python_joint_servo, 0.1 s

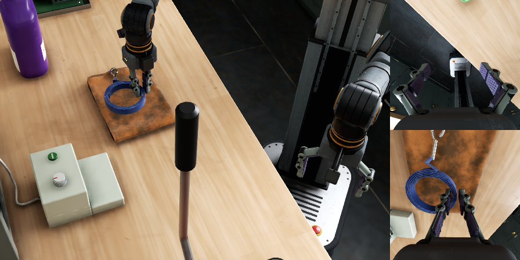R joints -11 61 101 59 -84 135, 394 -452 70, 0 -1 -100, -82 57 0, 17. L joints 46 -17 69 -13 -116 7, 599 83 204, 0 0 -100, 0 -100 0, 106. Torso joints 883. Camera 1313 57 1103, -61 -23 -75, -39 92 3
right.servo_j([-0.190, 1.057, 1.759, 1.025, -1.473, 2.348])
right.gripper.move(0.017)
left.servo_j([0.809, -0.302, 1.198, -0.230, -2.019, 0.121])
left.gripper.move(0.106)
torso.move(0.883)

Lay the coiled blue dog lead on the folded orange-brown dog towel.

right.servo_j([-0.223, 1.008, 1.786, 0.978, -1.466, 2.367])
right.gripper.move(0.008)
left.servo_j([0.810, -0.303, 1.196, -0.231, -2.017, 0.122])
